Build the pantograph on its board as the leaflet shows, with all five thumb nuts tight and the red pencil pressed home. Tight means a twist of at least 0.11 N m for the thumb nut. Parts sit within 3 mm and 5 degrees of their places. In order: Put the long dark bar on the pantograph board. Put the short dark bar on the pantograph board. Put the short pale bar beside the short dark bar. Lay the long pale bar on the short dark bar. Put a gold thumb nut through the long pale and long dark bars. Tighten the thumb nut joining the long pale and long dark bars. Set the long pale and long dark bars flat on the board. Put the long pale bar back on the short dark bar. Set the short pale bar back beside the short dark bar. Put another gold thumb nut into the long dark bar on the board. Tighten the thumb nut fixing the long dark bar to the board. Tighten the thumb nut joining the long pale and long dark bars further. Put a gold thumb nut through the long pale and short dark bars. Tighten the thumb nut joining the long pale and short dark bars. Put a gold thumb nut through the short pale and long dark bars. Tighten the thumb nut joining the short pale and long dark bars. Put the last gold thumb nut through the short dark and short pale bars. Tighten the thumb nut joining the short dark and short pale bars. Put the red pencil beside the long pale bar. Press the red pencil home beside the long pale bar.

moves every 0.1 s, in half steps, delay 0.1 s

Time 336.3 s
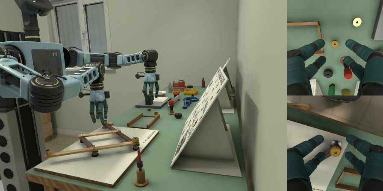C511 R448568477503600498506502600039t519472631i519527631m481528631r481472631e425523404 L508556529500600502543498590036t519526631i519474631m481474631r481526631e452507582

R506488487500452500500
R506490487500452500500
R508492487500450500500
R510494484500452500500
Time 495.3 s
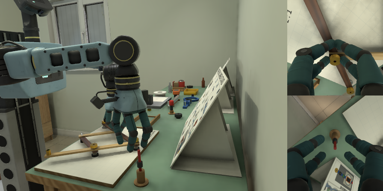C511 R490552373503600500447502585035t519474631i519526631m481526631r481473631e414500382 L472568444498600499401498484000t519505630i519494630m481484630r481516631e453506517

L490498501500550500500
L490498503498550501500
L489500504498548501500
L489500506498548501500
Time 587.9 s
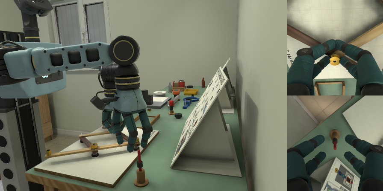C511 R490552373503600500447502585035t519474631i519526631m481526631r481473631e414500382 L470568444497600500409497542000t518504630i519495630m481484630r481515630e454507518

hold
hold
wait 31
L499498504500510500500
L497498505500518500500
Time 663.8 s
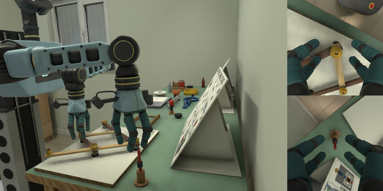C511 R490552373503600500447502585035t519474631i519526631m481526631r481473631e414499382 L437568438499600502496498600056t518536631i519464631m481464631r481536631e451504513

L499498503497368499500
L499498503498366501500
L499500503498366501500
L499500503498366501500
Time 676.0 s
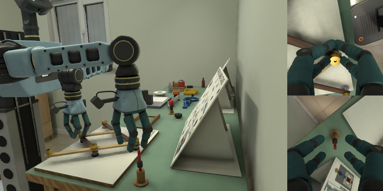C511 R490552373503600500447502585035t519474631i519526631m481526631r481473631e414499382 L435568435497600500421498562000t518505629i519495630m481484630r481516630e449505510

hold
hold
hold
hold
hold
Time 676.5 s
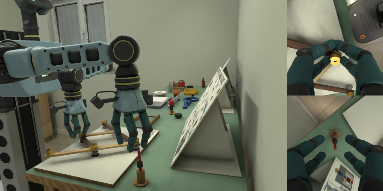C511 R490552373503600500447502585035t519474631i519526631m481526631r481473631e414499382 L435568435497600500425498566000t518505629i519495630m481485630r481516630e449505511

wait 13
L497500503500518500500
L496500506500532500500
L496500506498532501500
hold
hold
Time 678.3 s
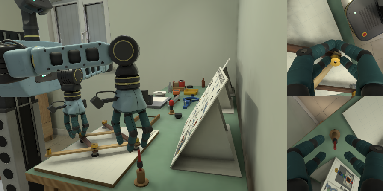C511 R490552373503600500447502585035t519474631i519526631m481526631r481473631e414499382 L434568435497600500432497573000t518505629i519495630m481485630r481516630e449505511

hold
hold
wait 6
L501498504499502498500
L500498506499516498500
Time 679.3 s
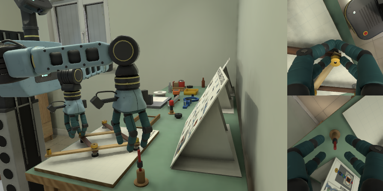C511 R490552373503600500447502585035t519474631i519526631m481526631r481473631e414499382 L434568435496600500436498577000t518505629i519495630m481485630r481516630e449505511

L499498511500530500500
L501500510500528500500
hold
hold
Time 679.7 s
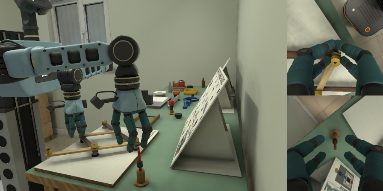C511 R490552373503600500447502585035t519474631i519526631m481526631r481473631e414499382 L434568436497600500445498584000t518505629i519495630m481485630r481516630e450505512

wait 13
Lt500486492i500523485m500525487r500474487
Lt500501498i500506495m500511495r500488495
Lt500516501i500486501m500495500r500504500
Lt500519502i500480502m500490501r500509501
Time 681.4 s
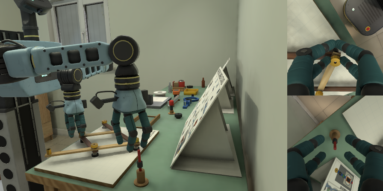C511 R490552373503600500447502585035t519474631i519526631m481526631r481473631e414499382 L434568436497600500447498585000t518507629i519495629m481484630r481517630e450505512

Lm500490501r500509501
hold
L496498501m500497500r500502500
hold
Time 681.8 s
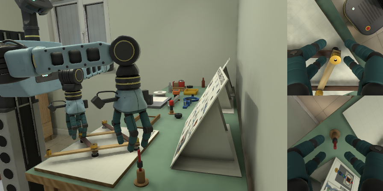C511 R491552373503600500447502585035t519474631i519526631m481526631r481473631e414499382 L435568436497600500447498585032t518524631i519476631m481475631r481525631e450505512

hold
Lm500501500
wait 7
R502500506e509510508 L499482503t500502500i500498500m500498500r500502500
R508502510i500499500m500499500r500501500 L499464504
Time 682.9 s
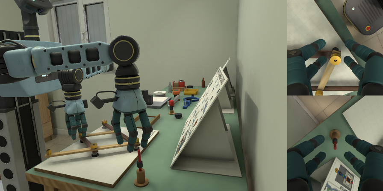C511 R490552373503600500447502585035t519474631i519526631m481526631r481473631e414499382 L434568436497600500447498585034t518525631i519475631m481475631r481525631e450505512

R513504513t500504499i500494499m500494499r500507499 L504446513500494500500t500502500i500498500m500498500
R513504513t500501500i500499500m500499500r500501500 L512436523502488499500
R513506513i500501500 L514436531500484500500
R513508513 L516438537500482500500m500499500
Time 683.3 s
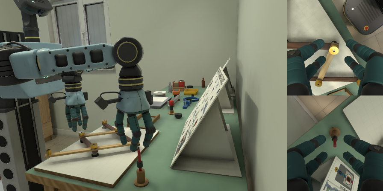C511 R492553374503600500447501585031t519476630i519523631m481523630r481477631e416500384 L435561438497600500445498584038t518527631i519473631m481473631r481527631e451502514

R514508512499498498500 L520454555500478500500
R514508512 L526468574502474499500t500501500i500499500r500501500
R513506513 L534480586502470499500
R513506513500500500500 L538484591502468499500m500499500
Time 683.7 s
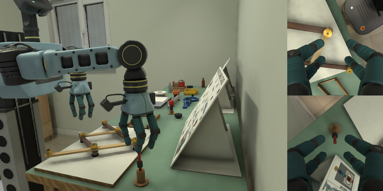C511 R495555376503600500446502584033t519475631i519525631m481525631r481475631e419501387 L439552448497600499434499575039t518527631i519473631m481473631r481527631e456498522

R509508510 L536486591503468501500
R506512506 L534486592503468501500t500501500i500499500r500501500
R502514506 L535488594503468501500
R499516504 L535488594502468499500i500499500m500499500
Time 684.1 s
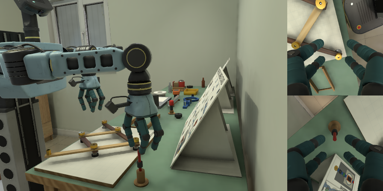C511 R497556378503600500446501584034t519475631i519525631m481525631r481475631e421501390 L444549461497600499423498563040t518528631i519472631m481472631r481528631e460497537

R499516504 L535488594502468499500
R499516504 L532488593503468501500i500499500r500501500
R500516506 L534488592503466501500
R500516506 L534488592503466501500t500501500i500499500m500499500
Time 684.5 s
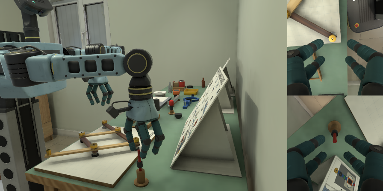C511 R498560378503600500446501584034t519475631i519525631m481525631r481475631e422502391 L451547479497600499411498546041t518529631i519471631m481471631r481529631e461496553

R502516506 L534488592502466499500
R502514506 L532488593502468499500i500499500r500501500
L532488593502468499500
L532488593503468501500t500501500i500499500m500499500
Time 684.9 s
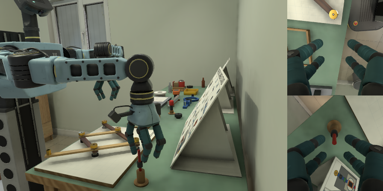C511 R498562379503600500446501584034t519475631i519525631m481525631r481475631e423504392 L456545494498600498404498528043t518529631i519471631m481471631r481529631e458496569

L532488591503468501500
L533486588503468501500i500499500m500499500r500501500
L535486588502468499500
L533486584502470499500
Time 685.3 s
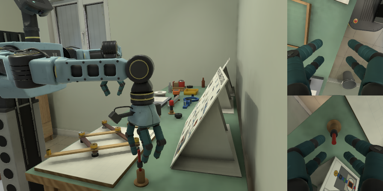C511 R499563379503600500446501584034t519475631i519525631m481525631r481475631e423504392 L462543510497600498400498509044t518530631i519470631m481470631r481530631e452496583

L524490562502478499500
L511496534
hold
hold
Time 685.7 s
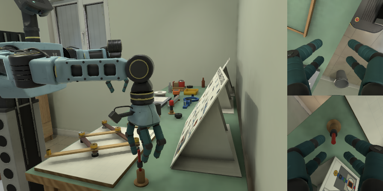C511 R499563379503600500446501584034t519475631i519525631m481525631r481475631e423504392 L465541519498600498400498498044t518530631i519470631m481470631r481530631e446496592

L497500499500500500500
L498498501
L498498501
hold
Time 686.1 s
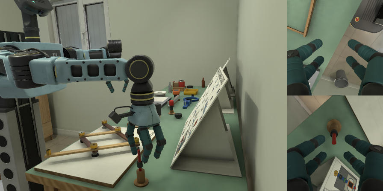C511 R499563379503600500446501584034t519475631i519525631m481525631r481475631e423504392 L465542519498600499400498497044t518530631i519470631m481470631r481530631e445496592

R494500502
hold
hold
R496498501
hold
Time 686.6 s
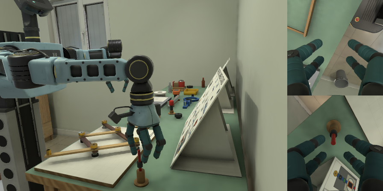C511 R498563379503600500446501584034t519475631i519525631m481525631r481475631e422504392 L465541519498600499400498497044t518530631i519470631m481470631r481530631e445496592

hold
R497506499t500502500i500497500m500497500r500503500
R497514497t500507498i500489497m500489497r500511497
R497520497t500502500i500497500m500497500r500504500
R497520499t500507498i500489497m500489497r500511497
R498518501t500500501i500499501m500499501r500501501
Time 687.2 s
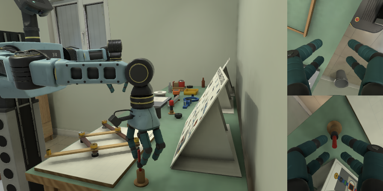C511 R498565378503600500446501584024t519479630i519519630m481519630r481481630e423505392 L465541519498600499400498497044t518530631i519470631m481470631r481530631e446496592

R497514503t500507498i500489497m500489497r500511497
R497508503t500501500i500499500m500499500r500501500
R496504501t500498501i500506502m500506502r500494502
Rt500496502i500509503
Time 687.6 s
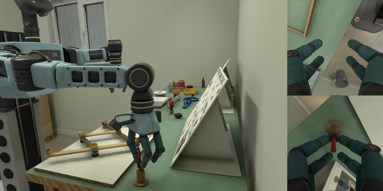C511 R498568378503600500446501584014t519483629i519513629m481512628r481487629e423506393 L465541519498600499400498497044t518530631i519470631m481470631r481530631e446496592

Rr500494502
Ri500502501
hold
Rt500502499i500495499m500496499r500504499
Rt500508498i500487496m500488496r500512496
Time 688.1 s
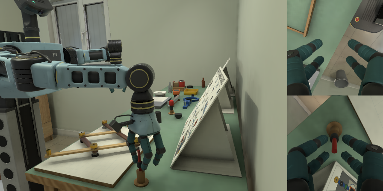C511 R498568378503600500446501584024t519480631i519520631m481520631r481480631e423506393 L465541519498600499400498497044t518530631i519470631m481470631r481530631e445496592

Rt500504500i500495500m500496500r500505500
Rt500503501i500497501m500498501r500503501
Rt500497501i500503501m500499502r500501502
Rm500497501r500503501
Rm500496500r500504500
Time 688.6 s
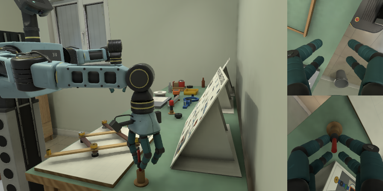C511 R498568378503600500446501584014t519484631i519514631m481514631r481487631e423506393 L465541519498600499400498497044t518530631i519470631m481470631r481530631e445496592

Rm500495500r500505500
Rm500495500r500505500
Rm500496500r500505500
Rt500501500i500499500m500499500r500501500
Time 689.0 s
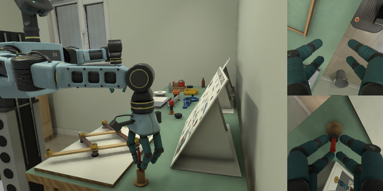C511 R498568378503600500446501584018t519482631i519516631m481508631r481492631e423506393 L465541519498600499400498497044t518530631i519470631m481470631r481530631e445496592

Rt500508497i500489496m500490495r500510495
Rt500505500i500496500m500496500r500503500
Rt500501501i500500501r500502500
Rt500504499i500493498m500491496r500509496
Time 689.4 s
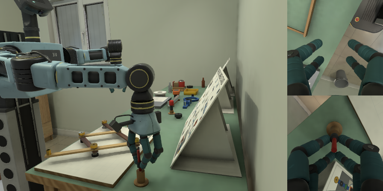C511 R498568378503600500446501584012t519485631i519513631m481507631r481494632e423506393 L465541519498600499400498497044t518530631i519470631m481470631r481530631e445496592

Rt500510495i500482492m500482489r500519489
Rt500515492i500476487m500476484r500525484
Rt500514493m500477485
Rt500514494i500477488m500476486r500525485
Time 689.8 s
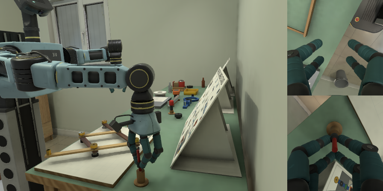C511 R498568378503600500446501584008t519487630i519511630m481505630r481495631e423506393 L465541519498600499400498497044t518530631i519470631m481470631r481530631e445496592

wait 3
R497496499
R497492499
R498486501
R496482501
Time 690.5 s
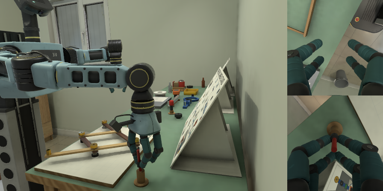C511 R499568378503600500446501584008t519487630i519511630m481505631r481495631e423506393 L465541519498600499400498497044t518530631i519470631m481470631r481530631e445496592

R496478501
R496474501
R496470501
R496466501
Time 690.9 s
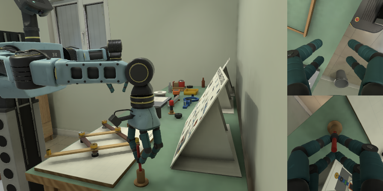C511 R499564378503600500446501584008t519487630i519511630m481505631r481495631e423505392 L465541519498600499400498497044t518530631i519470631m481470631r481530631e445496592

R496466501
R496464501
R496464501
R498464501
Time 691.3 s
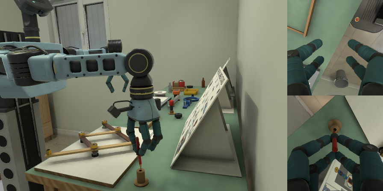C511 R498558378503600500446502584008t519487630i519511630m481505631r481495631e423502392 L465541519498600499400498497044t518530631i519470631m481470631r481530631e446496592

R498474501
hold
R496496501
hold
